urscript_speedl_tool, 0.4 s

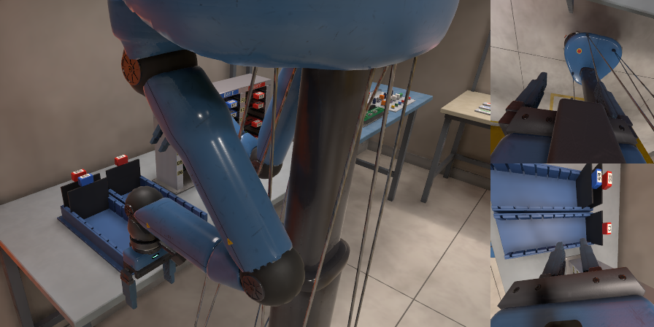R -250 539 1163, -48 88 1, -75 -41 52, 31. L -179 667 668, 0 100 0, 65 0 76, 94. Base. Camera 792, 2 45 89, 100 -5 0

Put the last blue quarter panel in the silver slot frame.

speedl(in_tool([0.192, 0.002, 0.125, 0.41, -0.04, 0.15]), a=5) # right
rq_move(172) # right
speedl(in_tool([0.000, 0.000, 0.000, 0.00, 0.00, 0.00]), a=5) # left
rq_move(0) # left
set_base([0.000, 0.000, 0.000])
